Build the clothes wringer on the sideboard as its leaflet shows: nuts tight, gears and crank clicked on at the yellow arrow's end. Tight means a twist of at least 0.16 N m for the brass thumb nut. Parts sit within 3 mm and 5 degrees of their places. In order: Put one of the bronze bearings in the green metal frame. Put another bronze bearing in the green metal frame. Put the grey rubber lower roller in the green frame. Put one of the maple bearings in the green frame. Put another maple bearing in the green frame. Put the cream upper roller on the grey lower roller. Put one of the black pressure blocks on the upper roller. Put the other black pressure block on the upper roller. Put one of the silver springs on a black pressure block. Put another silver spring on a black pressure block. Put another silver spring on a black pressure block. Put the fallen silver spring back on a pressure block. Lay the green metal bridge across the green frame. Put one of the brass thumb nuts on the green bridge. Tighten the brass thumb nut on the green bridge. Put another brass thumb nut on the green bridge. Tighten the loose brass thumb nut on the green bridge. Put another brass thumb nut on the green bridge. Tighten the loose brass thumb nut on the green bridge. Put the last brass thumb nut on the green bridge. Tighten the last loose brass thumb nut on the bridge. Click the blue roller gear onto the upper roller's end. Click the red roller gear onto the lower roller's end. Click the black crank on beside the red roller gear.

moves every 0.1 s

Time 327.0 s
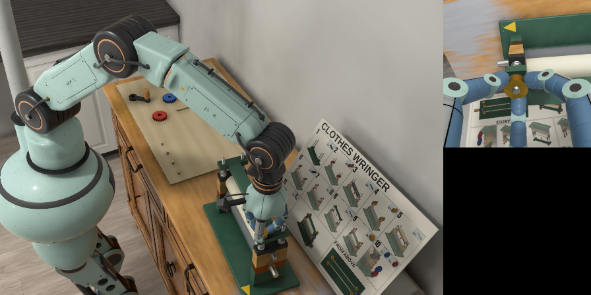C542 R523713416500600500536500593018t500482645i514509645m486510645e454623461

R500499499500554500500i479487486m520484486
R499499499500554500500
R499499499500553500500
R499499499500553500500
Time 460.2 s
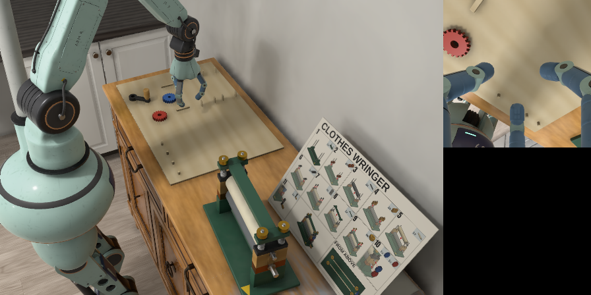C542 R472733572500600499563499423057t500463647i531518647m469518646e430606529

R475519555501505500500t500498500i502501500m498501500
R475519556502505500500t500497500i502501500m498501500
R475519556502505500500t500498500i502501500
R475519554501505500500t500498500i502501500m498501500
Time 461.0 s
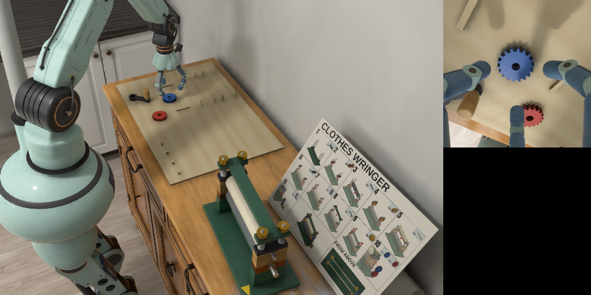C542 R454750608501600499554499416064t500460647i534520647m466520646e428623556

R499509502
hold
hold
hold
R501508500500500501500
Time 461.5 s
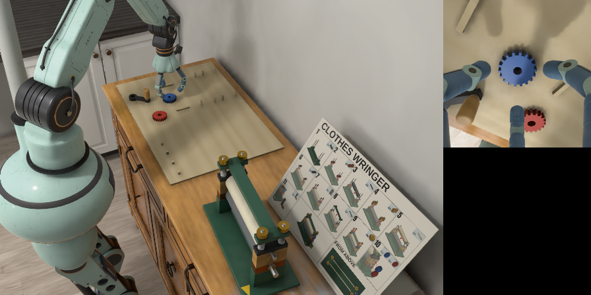C542 R454752609501600500554500416064t500460647i534520647m466520646e428624557

R501517500
R501519501
R501516501
R500511500
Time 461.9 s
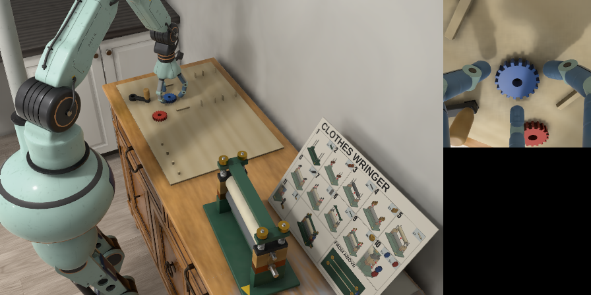C542 R455759609500600500554500416064t500460647i534520647m466520646e430629560

R500509499t500506500i494497500m505497500
Rt500512500i489494500m510494500
Rt500512500m510494500
Rt500501500i498499500m501499500
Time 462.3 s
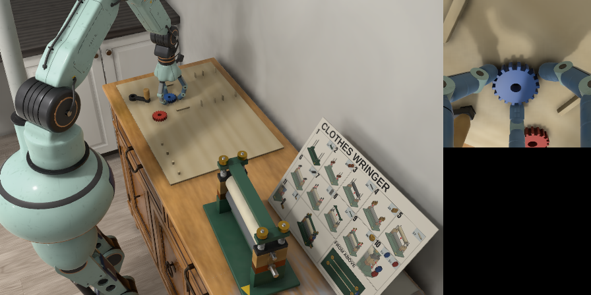C542 R455760609500600500554500416048t500470647i529517647m473516647e430630561

Rt500508497i488493496m510494496
Rt500520492i475486488m524486488
Rt500530486i464479478m535480479
Rt500529485i465480478m534481478
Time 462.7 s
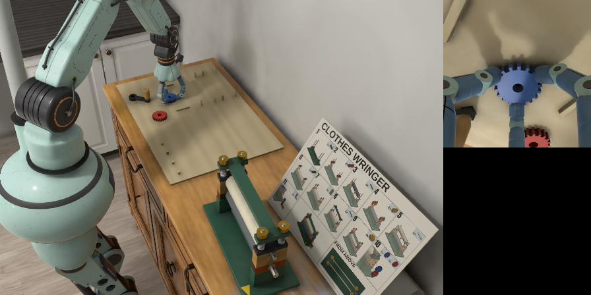C542 R455761609500600500554500416039t500473646i525514645m476513645e430630561

Rt500528486m533481479
hold
hold
hold
R500494499
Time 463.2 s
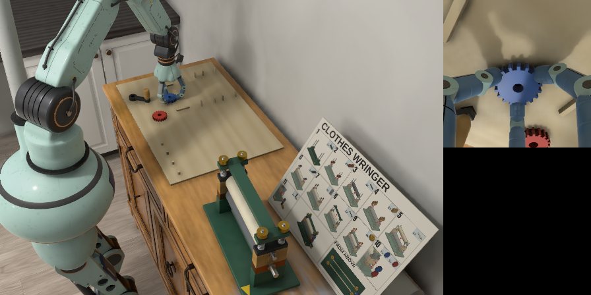C542 R455761609500600500554500416038t500474645i525514645m477513645e431630561

R501485496501500500500
R505478485503501501500
R509475472506502503500
R512473460508502504500
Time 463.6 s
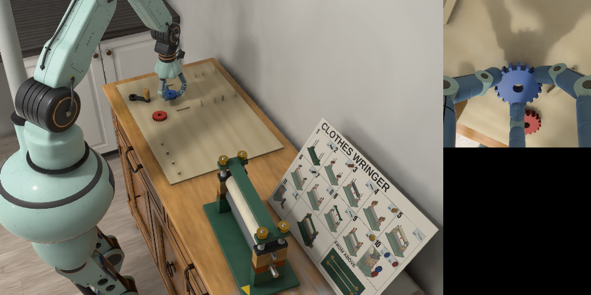C542 R456753603498600505553505415038t500474645i525514645m477513645e431622553

R514472451510503504500
R515472446511503505500
R515473444510503505500
R516472445510503505500
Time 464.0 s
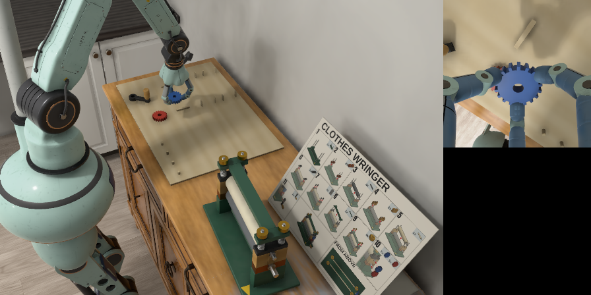C542 R463740580492597521548522415038t500474645i525514645m477514645e432608531

R516472447510502505500
R515472446510502506500
R514474446510502506500
R514474446510503506500
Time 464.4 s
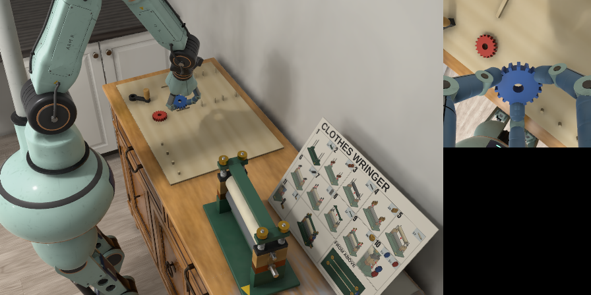C542 R469728557486592538542540419038t500474645i525514645m477514645e430601512

R513474447510502506500i465482478m532480479
R514474446510502506500
R515475446510502506500
R516475446510502506500
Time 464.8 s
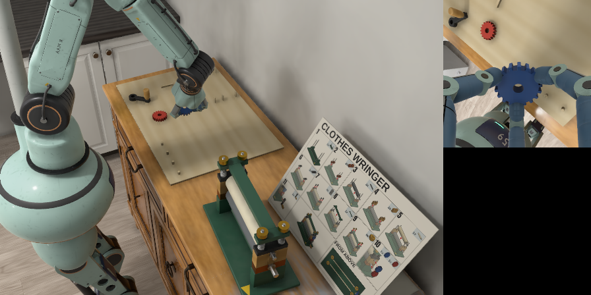C542 R475716534482583553535556425038t500474645i524514645m476513645e429599499

R515474445509502507500
R515474445509501507500
R515474446510501507500
R514477452509501507500
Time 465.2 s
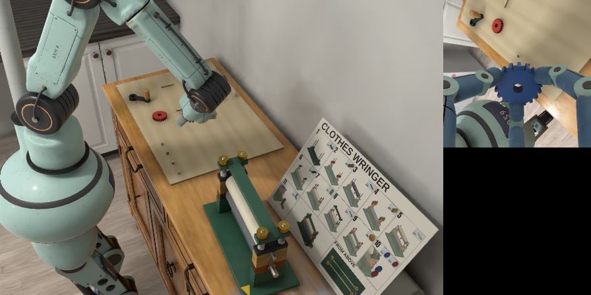C542 R481704511477572566527570434038t500474645i524515645m476513645e433601488

R511481460507501506500
R507487472505500504500
R504493484503500503500
R502497493i467480479m533481479
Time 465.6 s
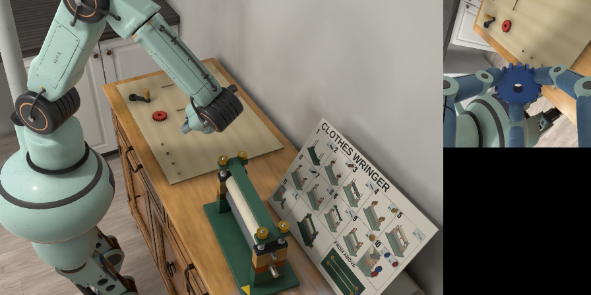C542 R484697498474564572522577440038t500474645i524515645m476513645e437604481

hold
hold
hold
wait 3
R500501500
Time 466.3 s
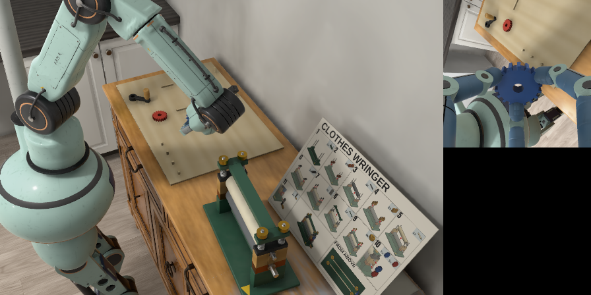C542 R484697497474564572522577440038t500474645i524514645m477513645e438604481

hold
hold
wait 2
B500498500
B500494500
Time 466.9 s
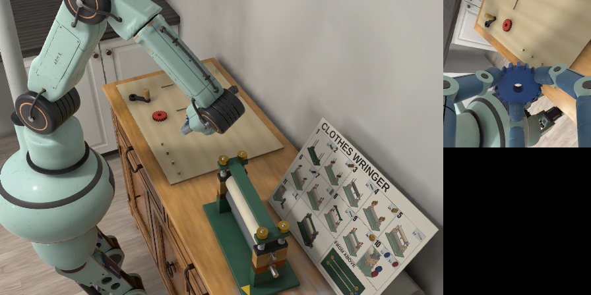C542 R484697497474564572522577439038t500474645i524514645m477513645e438604480

B500490500
B501487500
B501485500
B501482500
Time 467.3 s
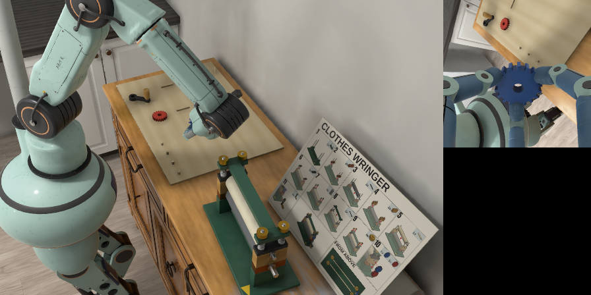C542 R487697493474564572522577439038t500474645i524514645m477513645e440604476

B500479499
Rm533482479 B500477499
B501474500
B501472500
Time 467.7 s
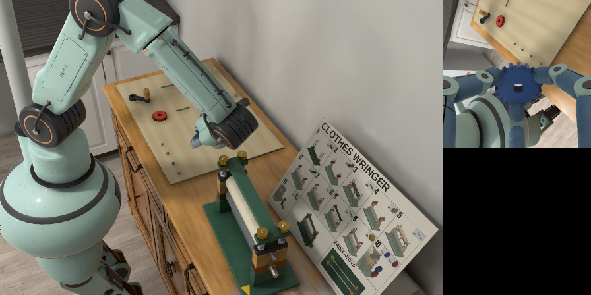C542 R491697484474564572522577439038t500474645i524514645m477513645e445604467

B501470499
B501468499
B501466500
B501464500
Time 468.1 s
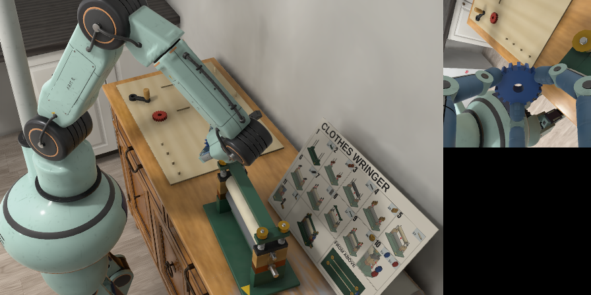C542 R498697471474564572521577439038t500474645i524514645m477513645e451604455

B501463499
B501463499
B501461499
B501461499
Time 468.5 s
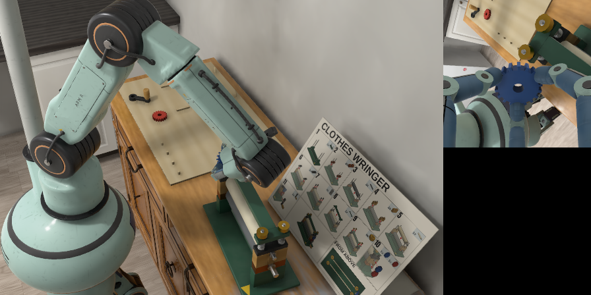C542 R505697456474564572521577439038t500474645i524514645m477513645e459604440

B501461499
B501461500
B501461500
B501462499
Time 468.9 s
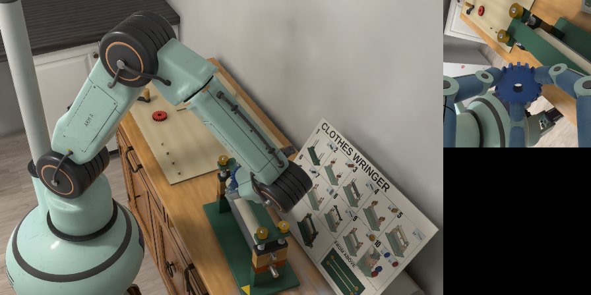C542 R513697441474564572521577439038t500474645i524514645m477513645e467604424

B501462499
B501463499
B501464499
B501466499
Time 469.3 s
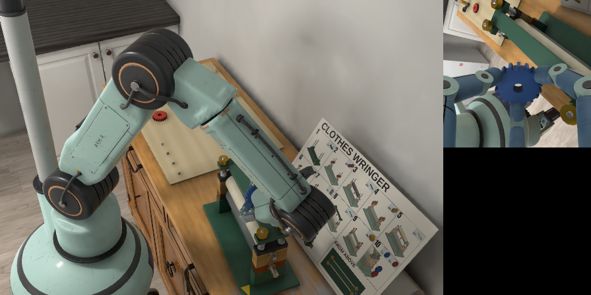C542 R521697426474564572521577439038t500474645i524514645m477513645e474604410

B501468500
B501469500
B500472500
B500474499
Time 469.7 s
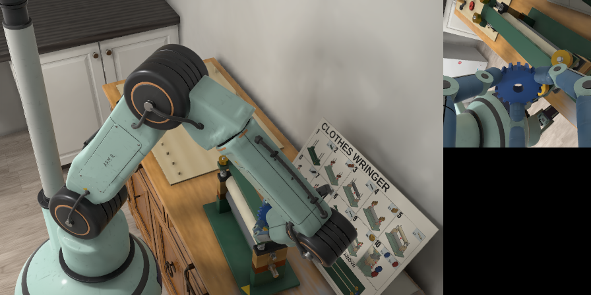C542 R527697414474564572521577439038t500474645i524514645m477513645e480604398

B501476499
B501479500
B501482500
B500484500
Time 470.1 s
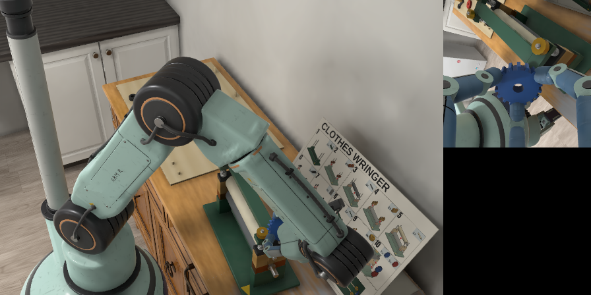C542 R531697405475564572521577439038t500474645i524514645m477513645e484604389

B500487500
B500490500
B500494499
B500497500
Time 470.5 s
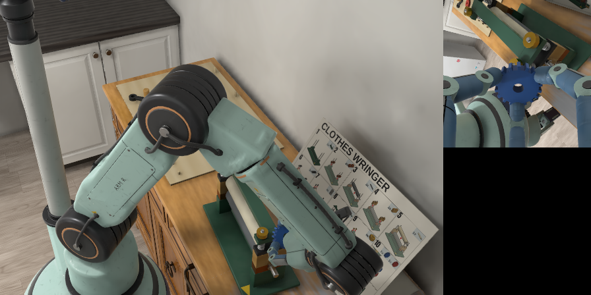C542 R533697401475564572521577439038t500474645i524514645m477513645e486604385

hold
hold
hold
hold
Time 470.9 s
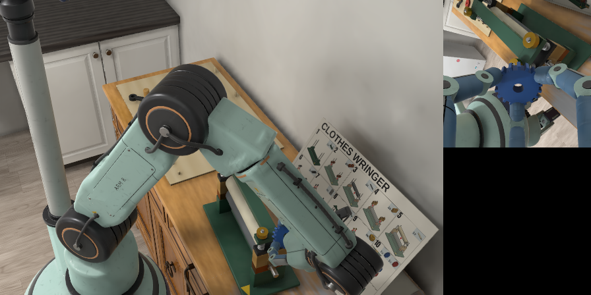C542 R533697401475564572521577439038t500474645i524514645m477513645e486604385

R500515502510500502500
R501532504522499505500
R503548505531499508500
R503557506536499509500
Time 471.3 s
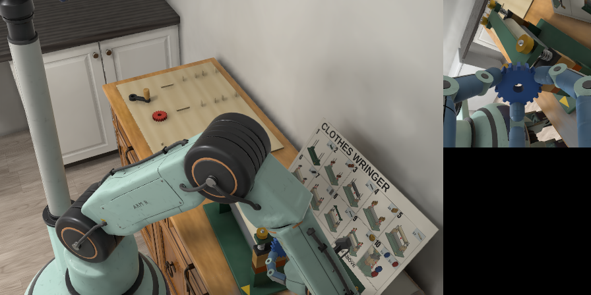C542 R534712403469533589514594470038t500474645i524514645m477514645e502619375

R501558506534500508500
R500553505527501506500
R499538503515501503500
R498524501
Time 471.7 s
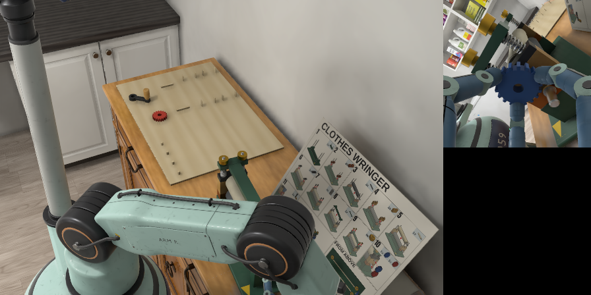C542 R534731405468499595507600503038t500474645i524514645m477514645e521652365

R498511501501500500500
hold
hold
hold
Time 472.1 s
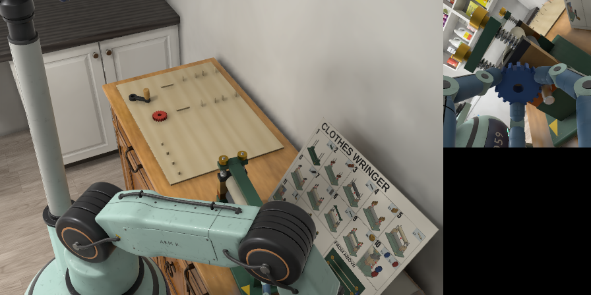C542 R533733405468499595507600504038t500474645i524514645m477514645e522654365

R498499506499500500500
R497499511499500501500
R497499511
R497500508
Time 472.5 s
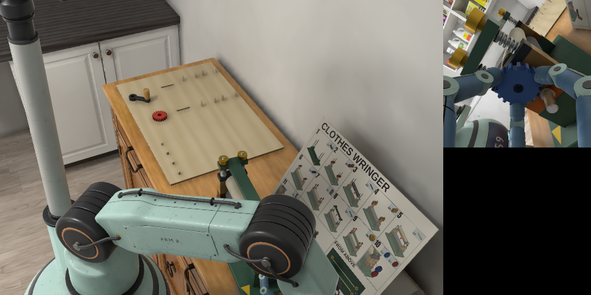C542 R532732409468499595506600503038t500474645i524514645m477514645e522653367

R498500504
Rm532480479
hold
hold
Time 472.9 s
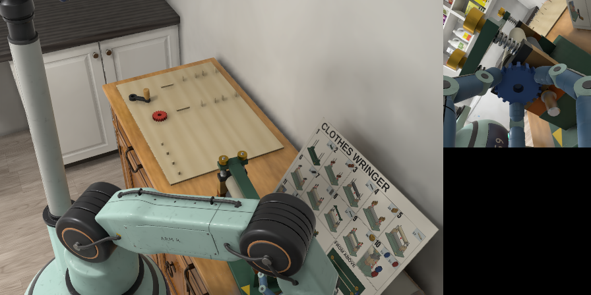C542 R532732410468499595506600503038t500474645i524514645m477513645e522653367

R498500503
R497500507501499501500
R497500508
R498500506
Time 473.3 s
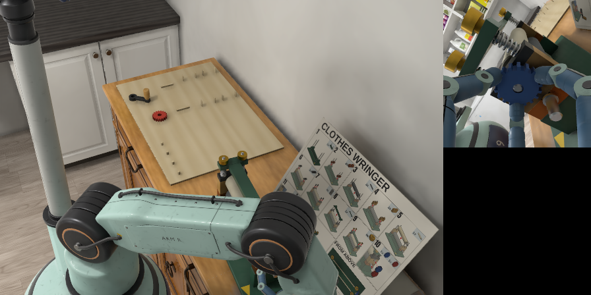C542 R531732411467498594505600504038t500474645i524514645m477513645e523653368

hold
R498500505
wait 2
R499500503
R500500500
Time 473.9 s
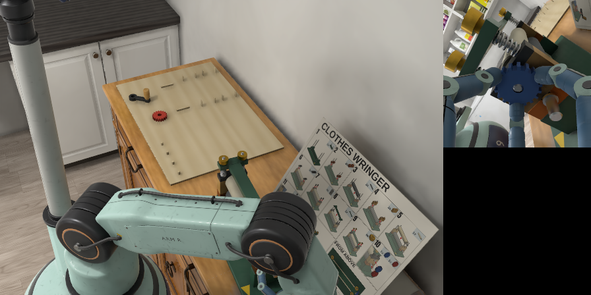C542 R531732411467498594505600504038t500474645i524514645m477513645e523653368

R501500499
R501500498
R501500498
R501500498
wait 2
R500500500t500522490i473484486m526485486
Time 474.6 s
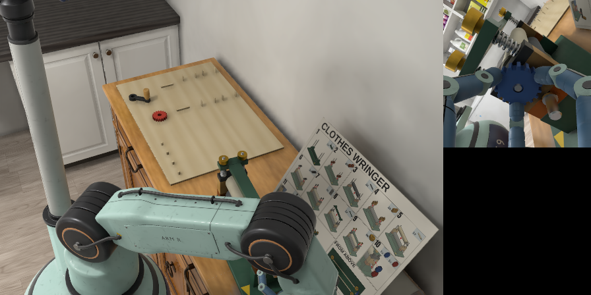C542 R531732411467498594505600503038t500474645i524514645m477513645e523653368

R500499501t500508498i490494497m509495497
R500499500t500499500i501500500m499500500
R500500499t500497500i502501500m498501500
R501500495t500495500i504502500m496502500
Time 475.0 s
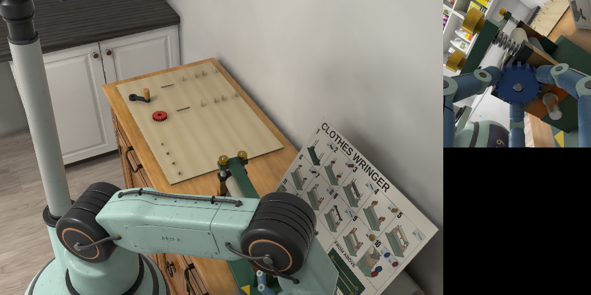C542 R531732411467498594505600503044t500471646i527516646m474515646e522653368

R503500490t500492500i506503500m494503500
R506500484m494503501
R506501481m496502501
R505501484i501500501
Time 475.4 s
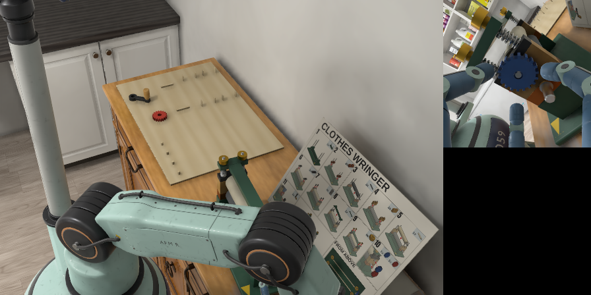C542 R534732404467498594505600503057t500464646i532519646m469518646e522655364

R504501490
R502501495
Rt500500501
hold
hold
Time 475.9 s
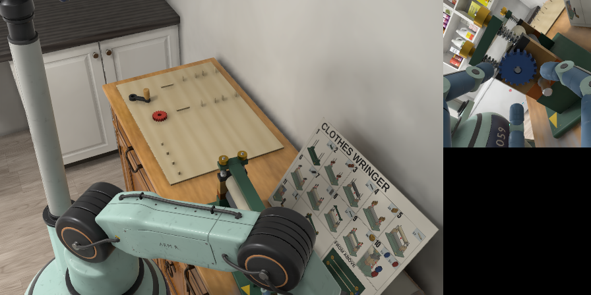C542 R534732402467498594505600504057t500464647i532518647m468518647e521656363

R500486500
R500470500
R499456500
R499446501
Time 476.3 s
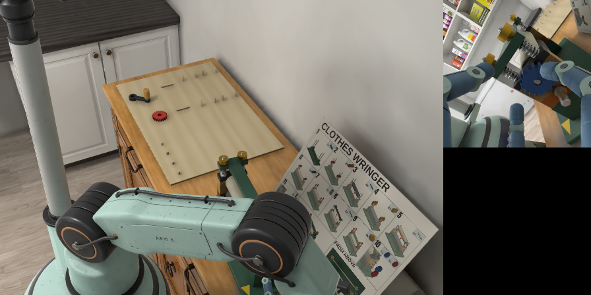C542 R534721402467499594505600503057t500464647i532518647m468518647e518646364

R499442503
R497443505499500499500
R490451513497500498500
R482463523495499497500
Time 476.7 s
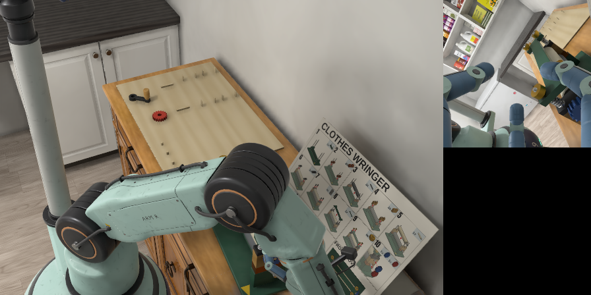C542 R532697405468502595507600500057t500464647i532518647m468518647e507626371

R475478536491499496500
R469492545489500495500
R465501548488500494500
R464506547487499494500
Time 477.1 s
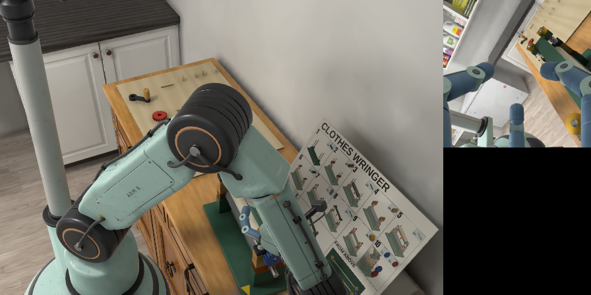C542 R519692423468519593514598485057t500464647i532518647m468518647e494609384

R464507548486499494500
R465507550487499494500
R465508551487499493500
R466509550486500493500
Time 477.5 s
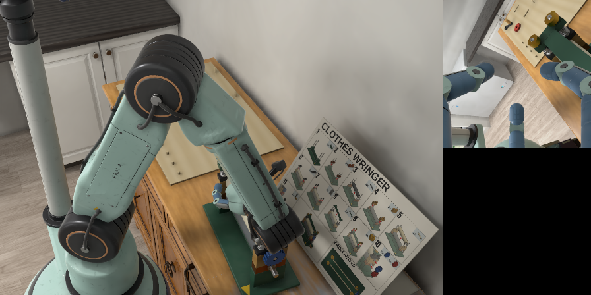C542 R504696445469539587523591467057t500464647i532518647m468518647e477598398

R465508549486500494500
R463508549487500494500
R466510549487499494500
R468512550487499494500
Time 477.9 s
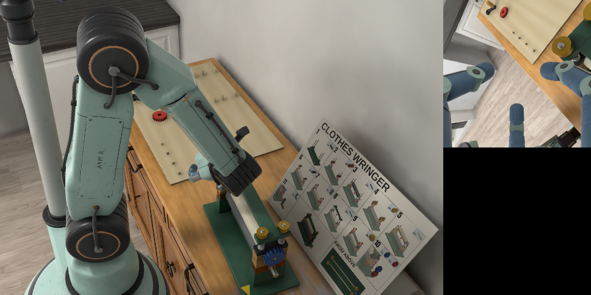C542 R489701466473559576531580449057t500464647i532518647m468518647e458593406

R471513552487499494500
R472515554487500494500t500499500m500501500
R475516555488500494500
R478518557488499494500i501501500m499501500
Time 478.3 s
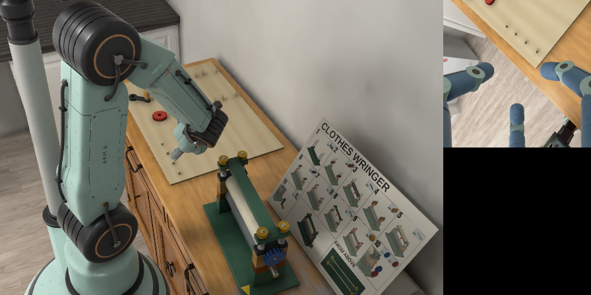C542 R477708489478575563538566435057t500463647i532518647m469518647e454592411

R481520557488499494500
R483521557488499494500t500499500
R484522558489499494500
R485523559489499495500t500499500i501500500m499501500
